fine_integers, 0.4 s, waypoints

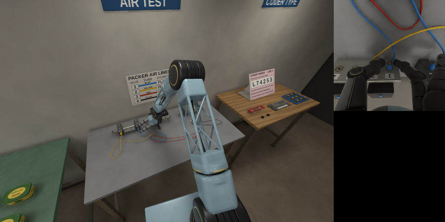R 824 91 57, 36 9 -93, -13 99 5, 19, tips 0 -23 176, 30 122 159, 0 20 178, -30 122 159. Base. Camera 22 181 915, 73 -19 -65, -26 -97 0
82434,9073,5738,-1697,27578,1014,1942,0,-2262,17611,3035,12201,15940,0,2011,17828,-3034,12244,15892,0,0,0

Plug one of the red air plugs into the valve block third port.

80016,8714,11811,-1802,27552,1113,1825,0,-2269,17627,3034,12352,15789,0,1959,17861,-3034,12593,15528,-1,0,3
